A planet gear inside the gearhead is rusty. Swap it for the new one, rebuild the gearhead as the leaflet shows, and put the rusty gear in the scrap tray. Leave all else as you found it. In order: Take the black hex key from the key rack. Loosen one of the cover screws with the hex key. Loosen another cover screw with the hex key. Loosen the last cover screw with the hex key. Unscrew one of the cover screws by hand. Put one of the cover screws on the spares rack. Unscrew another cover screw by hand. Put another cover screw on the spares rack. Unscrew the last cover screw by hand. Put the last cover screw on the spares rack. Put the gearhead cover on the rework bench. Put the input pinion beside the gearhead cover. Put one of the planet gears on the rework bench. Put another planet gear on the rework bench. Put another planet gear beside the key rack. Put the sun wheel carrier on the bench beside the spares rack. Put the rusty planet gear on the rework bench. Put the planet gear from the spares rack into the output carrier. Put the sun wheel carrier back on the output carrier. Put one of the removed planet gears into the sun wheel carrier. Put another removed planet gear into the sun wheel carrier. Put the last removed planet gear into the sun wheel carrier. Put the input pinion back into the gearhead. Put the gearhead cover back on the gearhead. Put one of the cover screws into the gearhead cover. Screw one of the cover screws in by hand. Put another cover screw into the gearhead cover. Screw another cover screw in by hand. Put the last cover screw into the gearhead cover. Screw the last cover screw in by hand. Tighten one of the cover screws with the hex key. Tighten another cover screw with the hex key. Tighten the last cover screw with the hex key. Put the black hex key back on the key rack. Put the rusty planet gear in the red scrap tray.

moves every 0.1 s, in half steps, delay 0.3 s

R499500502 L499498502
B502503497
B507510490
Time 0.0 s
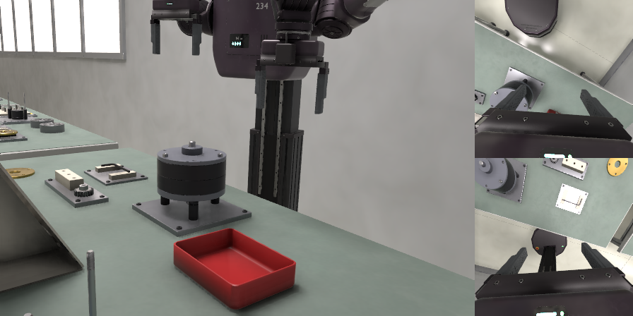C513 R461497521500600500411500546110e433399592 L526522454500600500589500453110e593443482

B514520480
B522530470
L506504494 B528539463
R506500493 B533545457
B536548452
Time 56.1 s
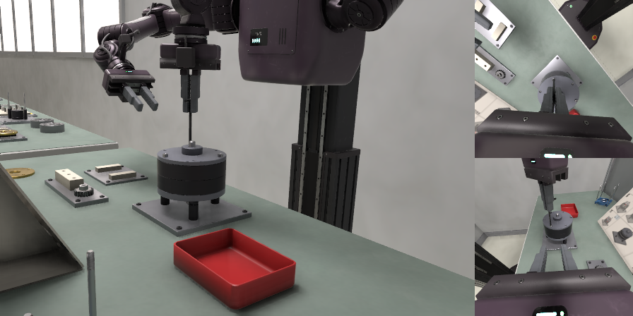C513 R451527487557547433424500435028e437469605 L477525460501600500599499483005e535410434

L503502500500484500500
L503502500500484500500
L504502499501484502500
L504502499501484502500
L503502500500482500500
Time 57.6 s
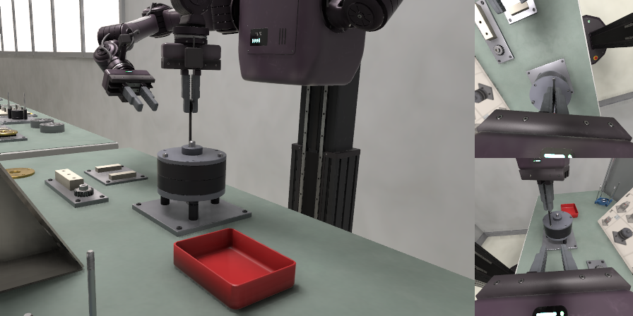C513 R451527487557547433424500435028e437469605 L477525460501600500596499528005e534413430

L503502500500484500500
L503502500500482500500
L503504500500482500500
L503502500500484500500
L504502499501484502500
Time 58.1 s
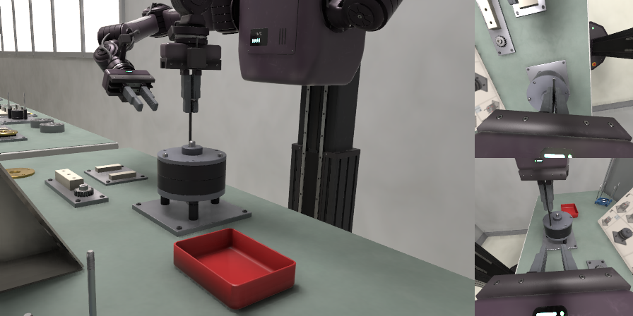C513 R451527487557547433424500435028e437469605 L478525460501600500591499542005e534414429

L503502500501484502500
L503502500500484500500
L503504500500484500500
L503502500500484500500
L503502500501484502500
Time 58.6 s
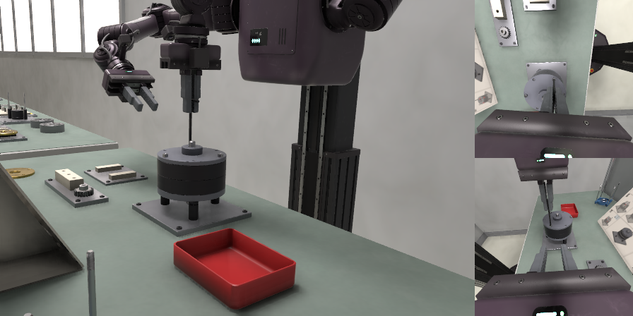C513 R451527487557547433424500435028e437469605 L478525460501600500583499556005e534415427

L503502500501484502500
L503504500501484502500
L503502500500484500500
L503502500500484500500
L501502502500482500500
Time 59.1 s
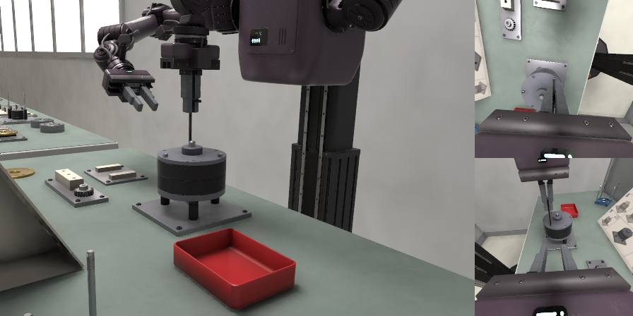C513 R451527487557547433424500435028e437469605 L478525460501600501574499567005e534416426

L503502500501482502500
L503502500501484502500
L503504500501484502500
L503502500500484500500
L503502500500484500500
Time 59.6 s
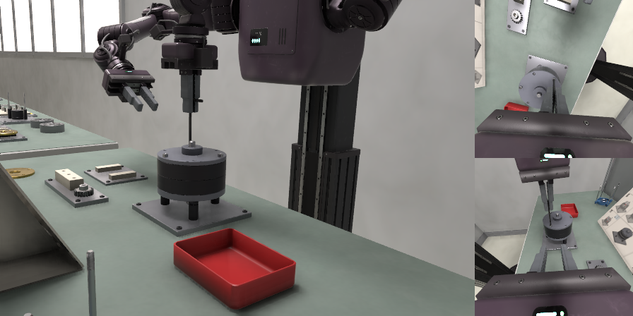C513 R451527487557547433424500435028e437469605 L478525460501600500562499578005e534417425

L501502502500484500500
L503502500501484502500
L503502500501484502500
L503502500501484502500
L503502500500484500500
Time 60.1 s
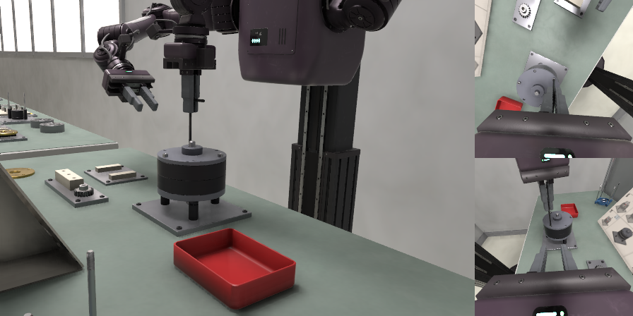C513 R451527487557547433424500435028e437469605 L478525460501600500551499586005e534418425

L503504500500482500500
L503502500501482502500
L503502500501484502500
L503502500500484500500
L503502500500484500500
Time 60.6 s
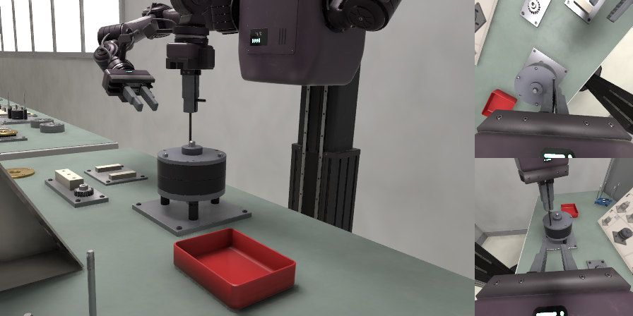C513 R451527487557547433424500435028e437469605 L478525460501600501536499593005e534419423

L503504500501484502500
L503502500501484502500
L503502500500484500500
L503502500500484500500
L503502500500484500500
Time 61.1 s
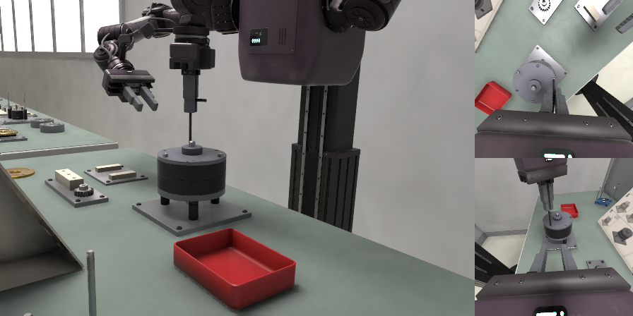C513 R451527487557547433424500435028e437469605 L478525460500600501523499597005e534421422

L503504500501482502500
L503502500501482502500
L504502499501484502500
L502502499502484499500
L502502499502484499500
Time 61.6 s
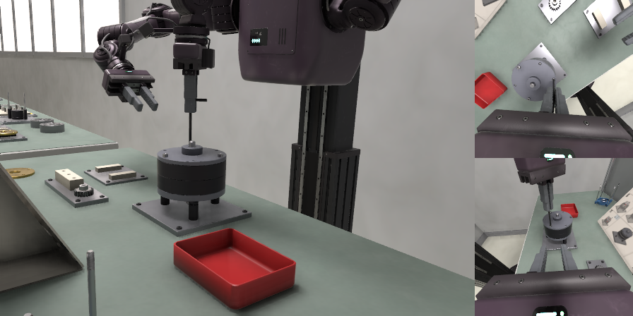C513 R451527487557547433424500435028e437469605 L478525460500600501506499600005e534422421

L503502500500488500500
hold
hold
hold
L503504500
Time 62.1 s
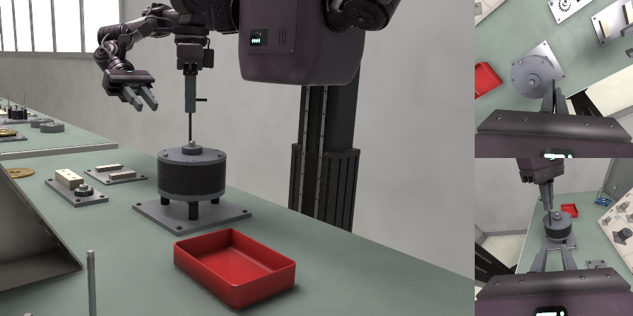C513 R451527487557547433424500435028e437469605 L477525460500600502492499600005e534423420

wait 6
L504502499
hold
L503504500
hold
hold
hold
L504506499
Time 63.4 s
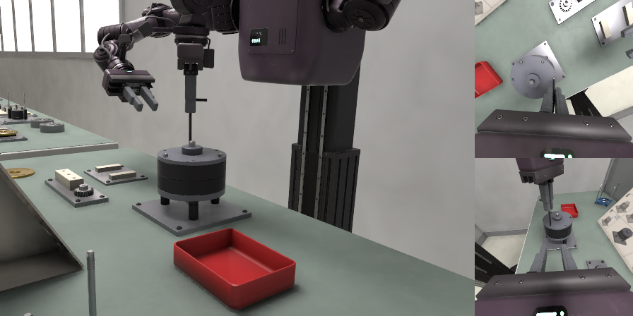C513 R451527487557547433424500435028e437469605 L478525460500600501492499600005e534423420

hold
L503506500500496500500
L503506500500484500500
L503506500500474500500
L504508499501468502500
L504506499501466502500
L503506500500466500500
L504506499500466500500
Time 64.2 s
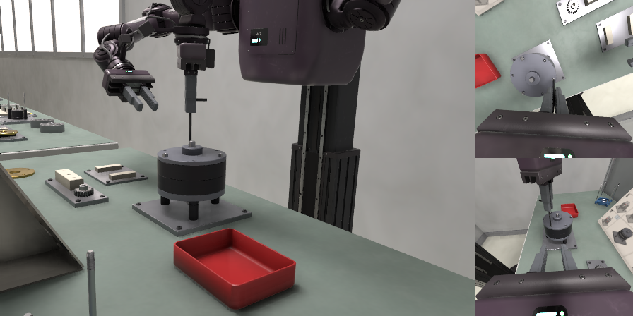C513 R451527487557547433424500435028e437469605 L477525460500600501481499598005e533424420

L504506499500466500500
L504506499500470500500
L504498499
L504496499500500500500
L504496499500508500500
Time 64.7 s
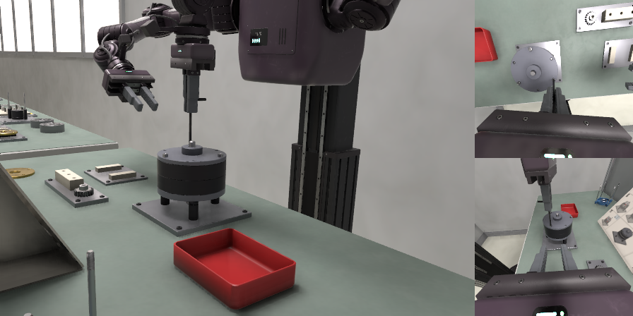C513 R451527487557547433424500435028e437469605 L478525460499600501449499586005e534426418

L504498502500508500500
hold
L503498500
hold
hold
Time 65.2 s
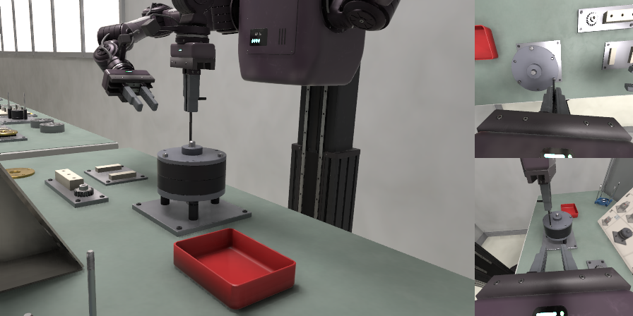C513 R451527487557547433424500435028e437469605 L478525460500600501450499586005e534426418

hold
L503494500
L503488498
L500484490500498500500
L495482478500494500500
L490484465500490500500
L487488454498488501500
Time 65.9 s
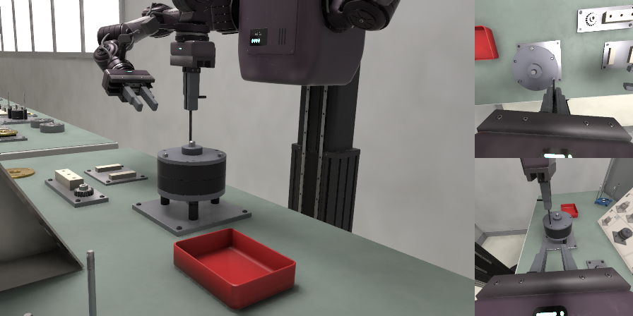C513 R451527487557547433424500435028e437469605 L478524460500600501450499586005e534426418

L484494448498488501500
L484496448498488501500
L483500450500488500500
L484504451500490500500
L488506456498492501500
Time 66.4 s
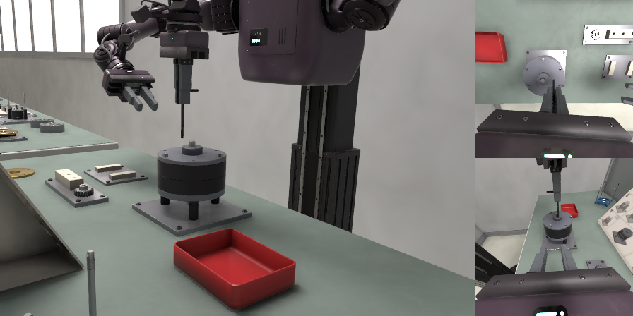C513 R451527487557547433424500435028e437469605 L475520451499600501443499582005e537425416

L490506462498494501500
L497508480
L501508494
hold
hold
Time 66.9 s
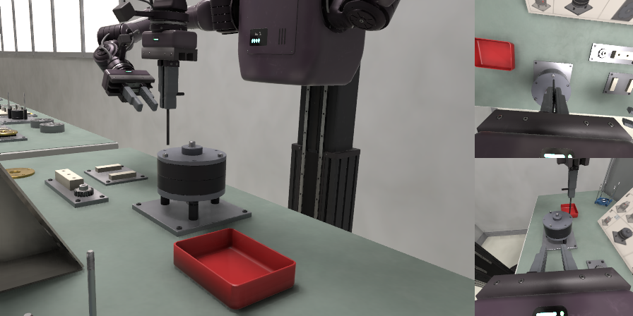C513 R451527487557547433424500435028e437469605 L469521437499600500435499576005e538427414

hold
L504506502e494498505
L502510503
L502506503
hold
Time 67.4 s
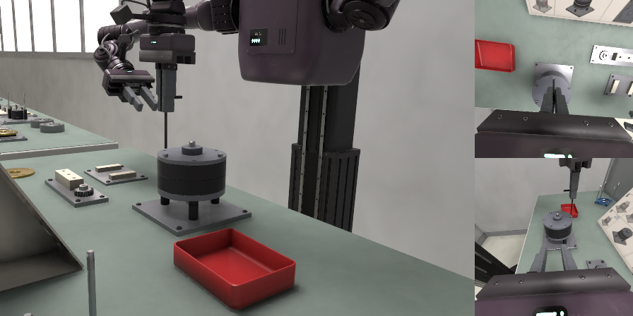C513 R451527487557547433424500435028e437469605 L469523436499600500435499576005e537428414

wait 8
L503498500
L503496500
hold
hold
hold
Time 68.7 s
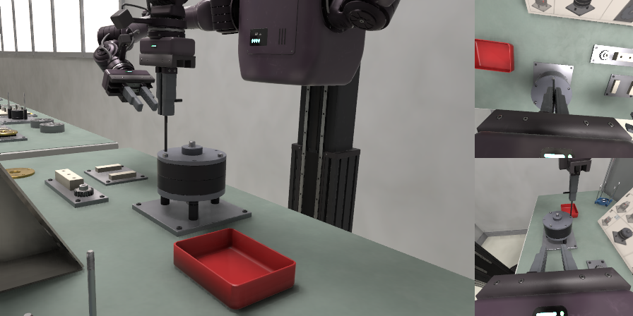C513 R451527487557547433424500435028e437469605 L469524437499600500435499576005e537428415

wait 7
L504502499
hold
L503502500
L503502500
L503502500
L503502500
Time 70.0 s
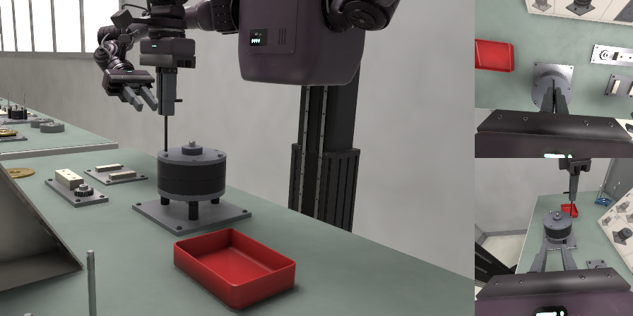C513 R451527487557547433424500435028e437469605 L469524437499600500435499576005e537428415

L503502500
L503502500
L504502499
hold
hold
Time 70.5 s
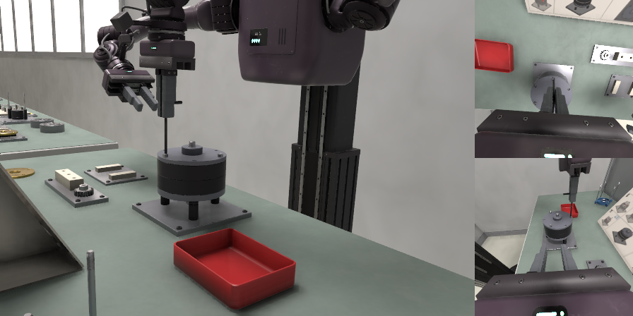C513 R451527487557547433424500435028e437469605 L469525437499600500435499576005e537428415

L503500500
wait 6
L503502500
hold
hold
L502502499
hold
L502504499
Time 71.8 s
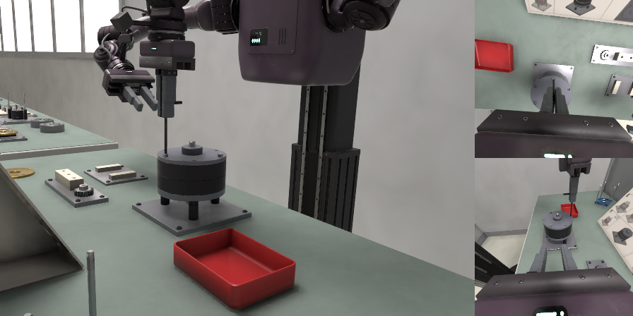C513 R451527487557547433424500435028e437469605 L469525437499600500435500576005e536428415

hold
hold
L503502498
L504502499
hold
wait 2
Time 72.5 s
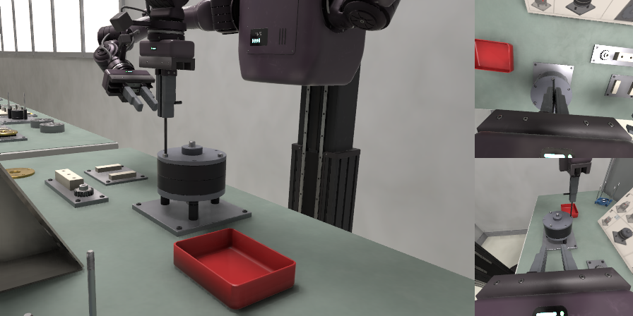C513 R451527487557547433424500435028e437469605 L469525437499600500435499576005e536428415

hold
hold
hold
L503504500
hold
L503502500
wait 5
L503504500
hold
L504502499
hold
hold
L504504499
hold
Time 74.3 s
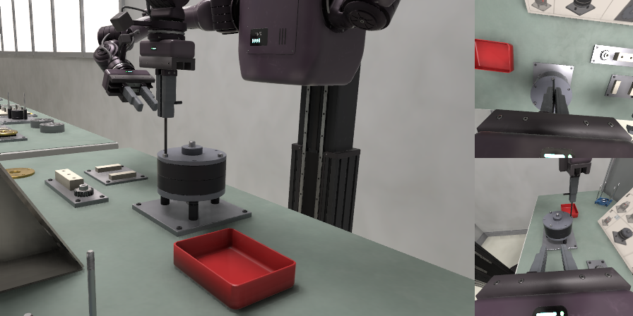C513 R451527487557547433424500435028e437469605 L469525437499600500435499576005e536428414

L504502499
hold
L503502500
L503504500
hold
L503502500
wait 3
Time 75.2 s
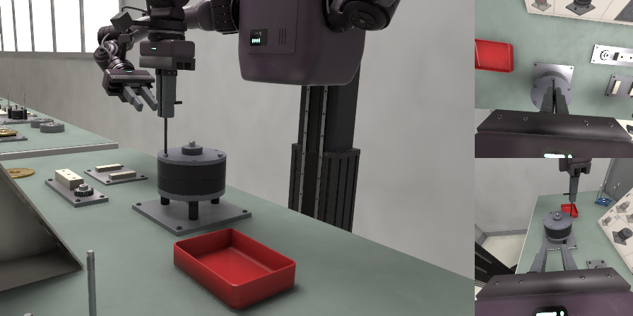C513 R451527487557547433424500435028e437469605 L469525437499600500435499576005e536428414

L503498500
L503496500
L504494499
L504494502497500500500
L502494503
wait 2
L503500498
hold
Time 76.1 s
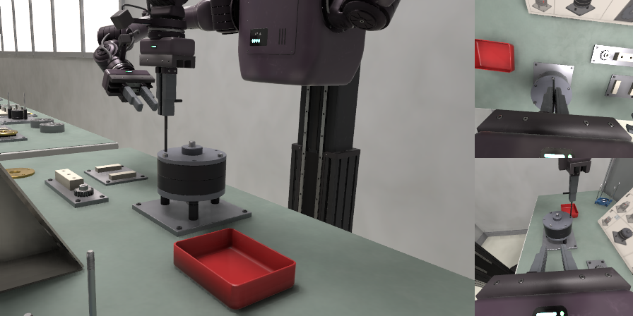C513 R451527487557547433424500435028e437469605 L469524437499600499435500576005e536428415

hold
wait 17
L506498501
hold
hold
hold
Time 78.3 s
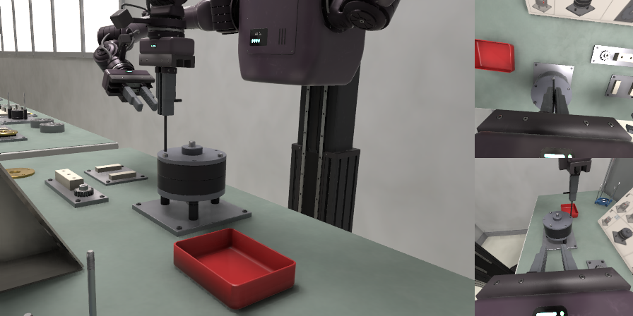C513 R451527487557547433424500435028e437469605 L469524437499600499435501576005e536428415

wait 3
L503500500
L503502500
L502504499
L502504499
L503504500
L504504499
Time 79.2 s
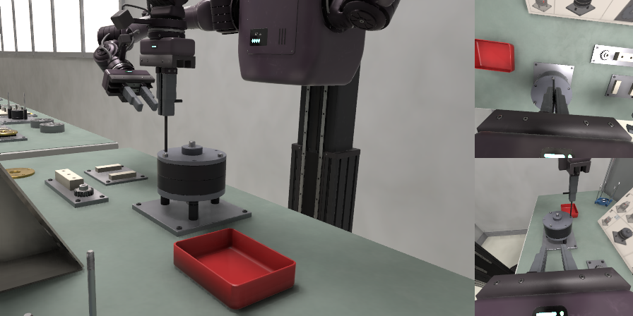C513 R451527487557547433424500435028e437469605 L469524437499600499435501576005e536428415

L504506499
hold
L503498500
hold
hold
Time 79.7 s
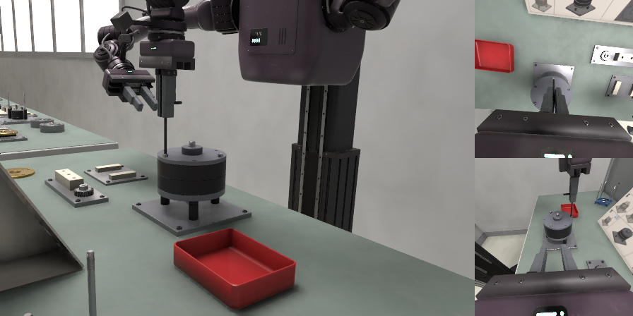C513 R451527487557547433424500435028e437469605 L469525437499600499435500576005e536428415

hold
hold
hold
hold
hold
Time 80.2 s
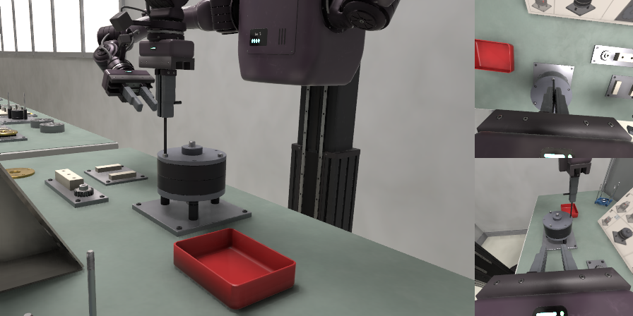C513 R451527487557547433424500435028e437469605 L469525437500600499435501576005e536428415

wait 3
L503502500
L503504500
hold
L503504500500496500500
L503504500500490500500
L503504500500486500500
L504504499501484502500
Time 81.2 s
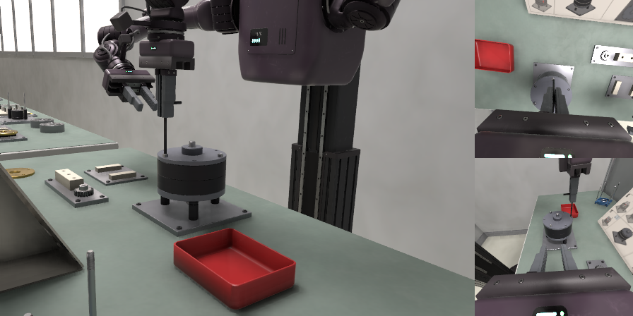C513 R451527487557547433424500435028e437469605 L469525437499600499435501576005e536428415

L504504499501484502500
L504504499500484500500
L504504499500482500500
L504504499500482500500
L503502498502484499500
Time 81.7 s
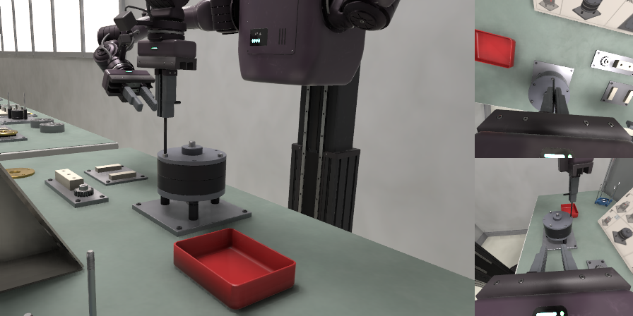C513 R451527487557547433424500435028e437469605 L469525437499600499426500568005e536429414

L503504498502484499500
L503504500500484500500
L504502502498484501500
L503502500500484500500
L504504499500484500500
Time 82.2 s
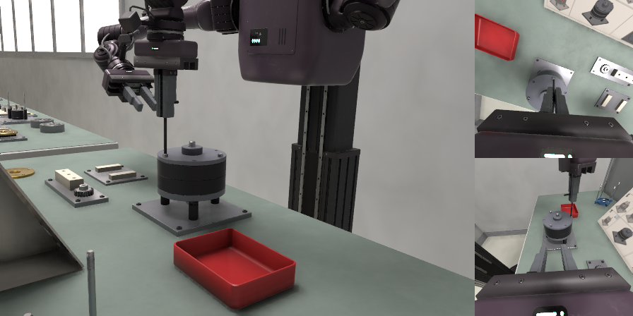C513 R451527487557547433424500435028e437469605 L469525437500600499418500557005e536431414

L504504499500482500500
L504504499500482500500
L504504499500484500500
L504502499500484500500
L503504500500484500500
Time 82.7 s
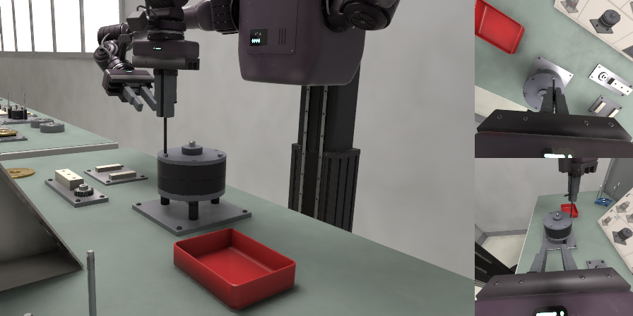C513 R451527487557547433424500435028e437469605 L469525437500600499409500542005e536432413

L503504500500484500500
L503502500500484500500
L504502499502484499500
L503504498502482499500
L504504499500482500500
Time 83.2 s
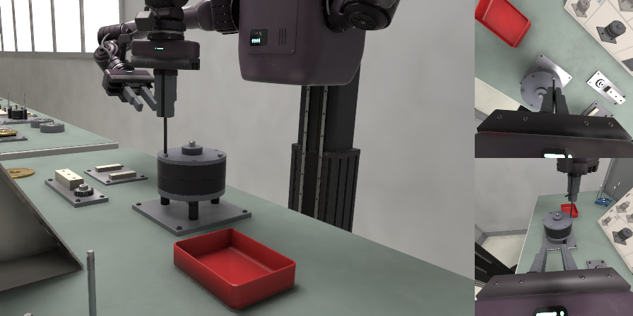C513 R451527487557547433424500435028e437469605 L469525437500600499404500528005e535433412

L504504502498484501500
L503504500500484500500
L503504500502484499500
L504502499500484500500
L504504499500484500500
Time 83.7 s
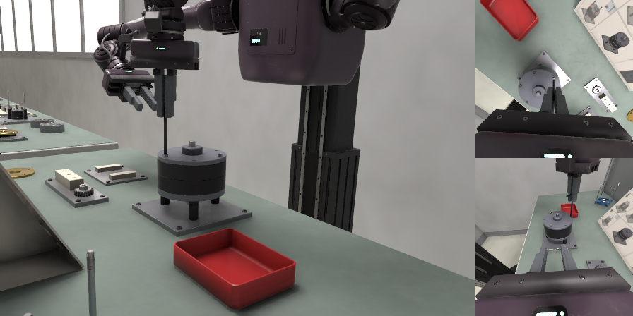C513 R451527487557547433424500435028e437469605 L469525437500600499401500513005e535434412

L504504499500484500500
L504504499500484500500
L504502499500482500500
L503504500500482500500
L503504500500484500500
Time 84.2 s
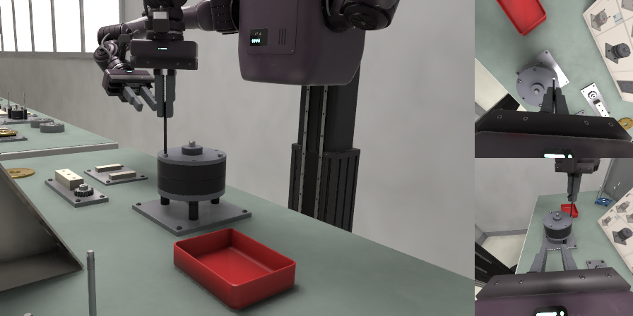C513 R451527487557547433424500435028e437469605 L469525437500600499400500498005e535435411

L503504500500484500500
L504504499501484502500
L504502499501484502500
L504502499500484500500
L506504501500484500500
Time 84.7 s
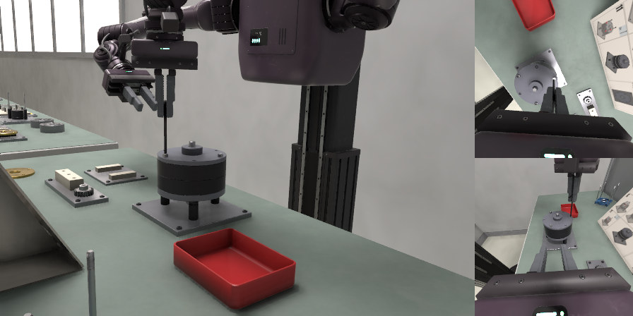C513 R451527487557547433424500435028e437469605 L469525437500600499402500482005e535436411

L506504501500484500500
L504504499502484499500
L503504500502482499500
L503504500500482500500
L503504500500484500500
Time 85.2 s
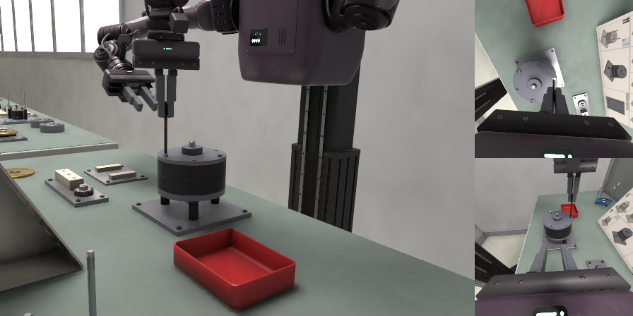C513 R451527487557547433424500435028e437469605 L469525437500600499405499468005e535437410

L504504499500484500500
L504502499500484500500
L504502499500484500500
L503504500500484500500
L503504500500484500500
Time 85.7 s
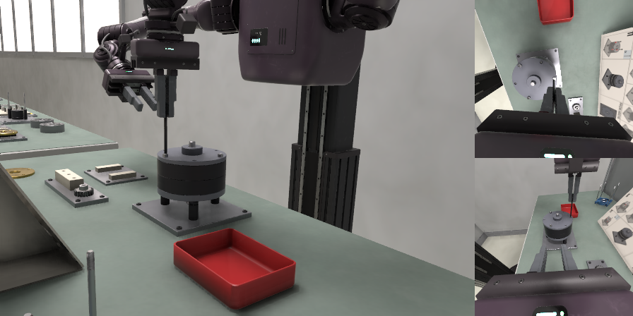C513 R451527487557547433424500435028e437469605 L469525437500600500411500454005e535438410

L503504500500484500500
L503502500502482499500
L503504500502482499500
L503504500500484500500
L504504499500484500500
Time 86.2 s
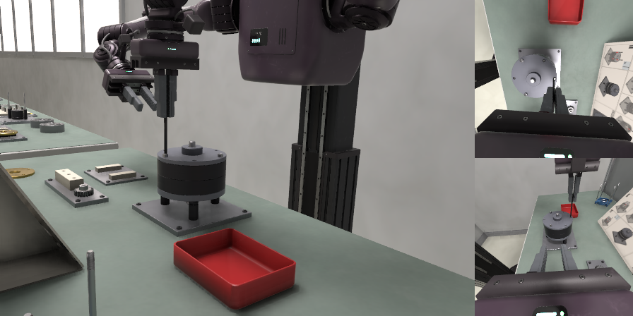C513 R451527487557547433424500435028e437469605 L469525437500600499419500441005e535439410

L504504499501484502500
L504502499500484500500
L504502499500484500500
L503504500500484500500
L503504500500484500500
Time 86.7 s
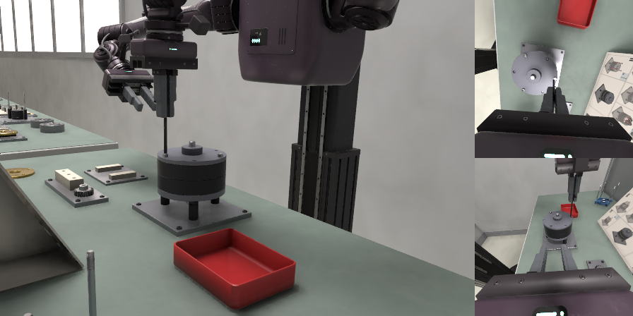C513 R451527487557547433424500435028e437469605 L469525437501600500428500430005e535440409

L503504500500484500500
L503504500500484500500
L504504499500482500500
L504504499500482500500
L504502499500484500500
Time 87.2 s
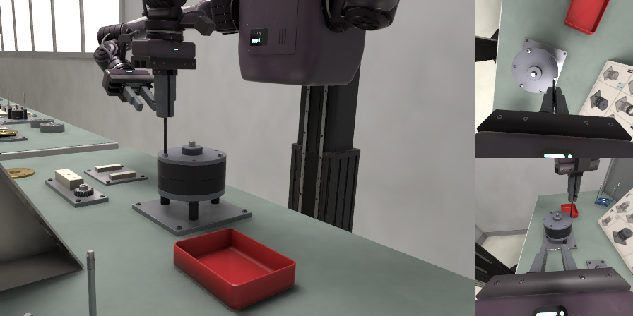C513 R451527487557547433424500435028e437469605 L469525437501600500439500420005e535441409

L506502501500484500500
L504504502500484500500
L503504500500484500500
L504504499501484502500
L504502499501484502500
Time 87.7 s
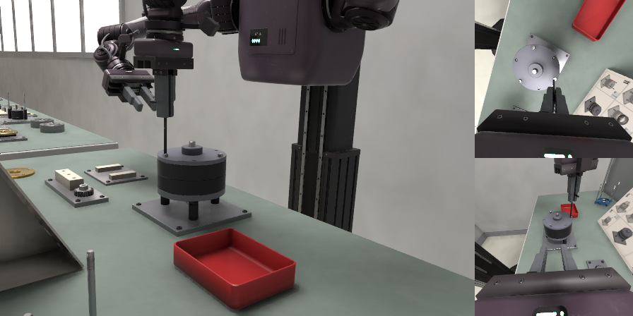C513 R451527487557547433424500435028e437469605 L469525437501600500453500412005e535442408

L504504499502484499500
L504504499502484499500
L503504500500484500500
L503504500500486500500
hold
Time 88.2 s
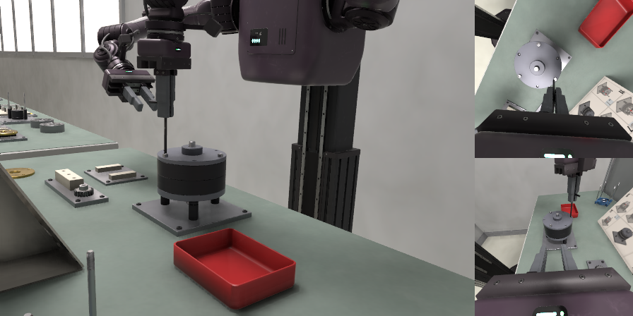C513 R451527487557547433424500435028e437469605 L469525437500600501468501405005e535443408

hold
L502498499
L503496500
L503494500
L504492499e501488504
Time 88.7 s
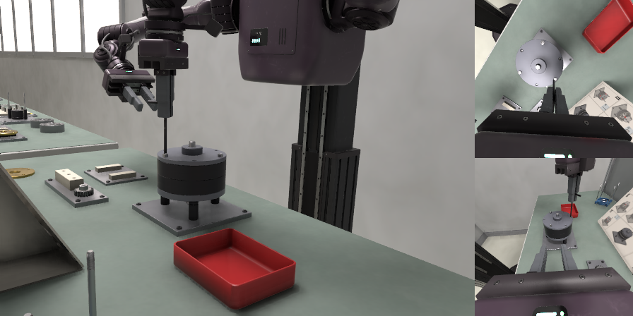C513 R451527487557547433424500435028e437469605 L469525437500600501476501403005e535444408

L504492499
hold
hold
L503498500
L503498500500506500500
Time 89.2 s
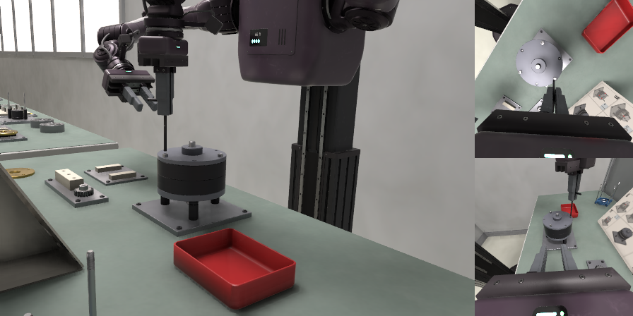C513 R451527487557547433424500435028e437469605 L469524437500600501477501403005e535442408

L503498500500536500500e500468513
L503498500500568500500
L504498502498584501500
L504500502498586501500
L503500498500584500500e499482508
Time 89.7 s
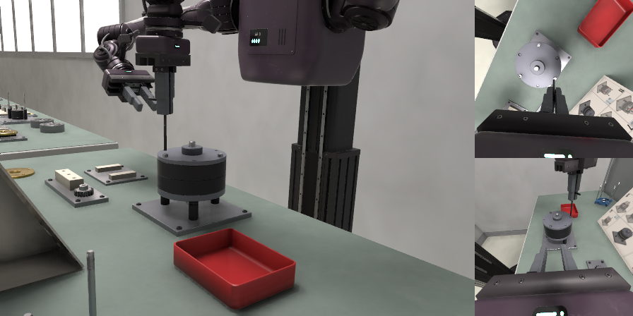C513 R451527487557547433424500435028e437469605 L468524437501600501465501406005e535439409

L503498498500584500500
L503498498500586500500
L503498500500586500500
L503498500498586501500e499482511
L504498499500586503500
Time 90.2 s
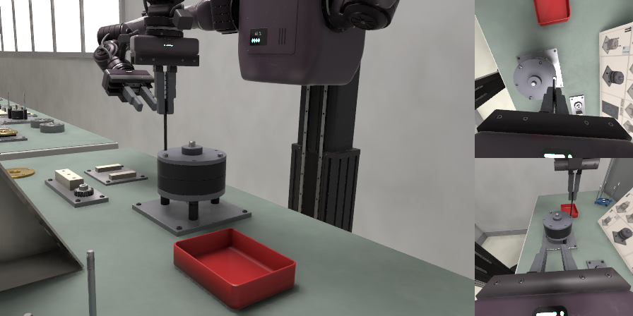C513 R451527487557547433424500435028e437469605 L469524437501600500405500468005e535434412

L504498499500584500500
L502500499500584500500e497482515
L500500500500586500500
L503498500498586501500
L506498501498586501500
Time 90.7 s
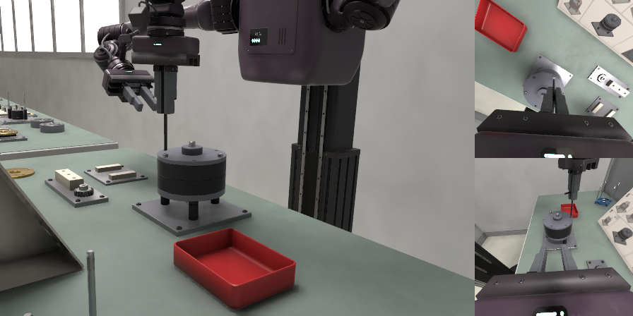C513 R451527487557547433424500435028e437469605 L469523437500600499412500547005e536429414

L504498499500580500500
L503500500500548500500
L502498499501516502500
Le498496504
L504498499500500500500
